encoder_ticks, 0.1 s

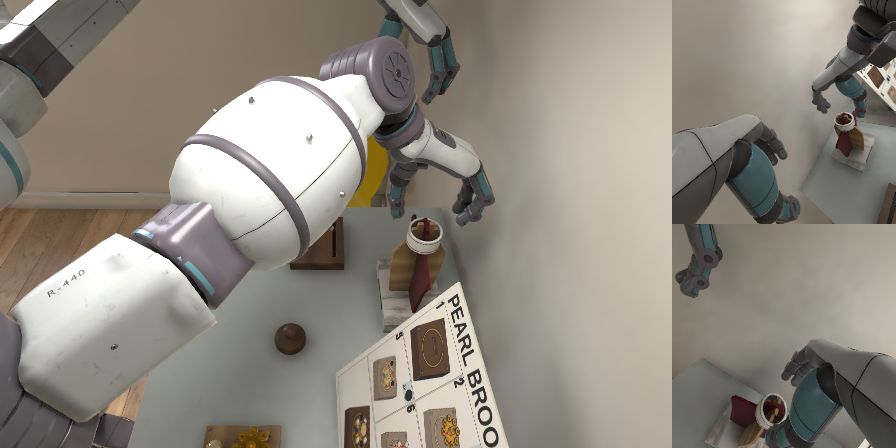R joints 139 -8 -88 65 -109 75 -121, 816 359 245, 0 0 -100, 95 31 0, 76, tips 21 10 153, 30 106 155, 6 107 155. L joints 14 108 34 90 108 -63 -1, 731 570 324, 0 0 -100, -98 20 0, 62, tips 21 -16 153, 30 -99 155, 6 -100 155. Torso joints 283. Camera 800 -136 710, -18 66 -73, 96 29 2
3633,1955,1042,2784,807,2899,667,76,21,10,153,30,106,155,6,107,155,2206,3281,2436,3073,3279,1329,2033,62,21,-16,153,30,-99,155,6,-100,155,283

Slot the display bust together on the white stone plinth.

3641,1953,1048,2777,813,2904,660,77,21,9,153,30,106,155,6,106,155,2206,3281,2436,3073,3279,1329,2033,63,21,-16,153,30,-100,155,6,-100,154,283
